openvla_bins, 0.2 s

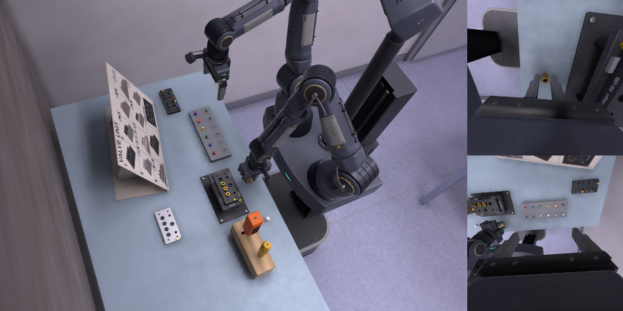R -68 -244 1318, -12 49 86, -41 -82 40, 110. L 64 90 1490, -13 49 86, -91 30 -30, 22. Base. Camera 1349, 12 -49 -86

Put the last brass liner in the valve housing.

128 128 128 128 128 128 255 128 128 128 128 128 128 15 128 128 128
